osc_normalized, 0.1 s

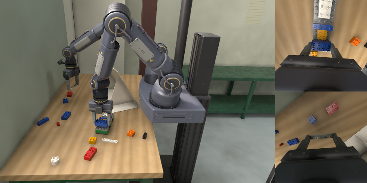R 602 -167 917, 0 0 -100, -39 -92 0, 79. L 380 178 869, 0 0 -100, -99 15 0, 63. Base. Camera 272 997 1439, -7 -90 -43, -100 6 4

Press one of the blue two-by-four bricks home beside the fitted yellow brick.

[0.000, 0.000, 0.000, 0.000, 0.000, 0.000, -0.26, 0.000, 0.002, -0.023, 0.000, 0.000, 0.000, 0.03, 0.000, 0.000, 0.000]
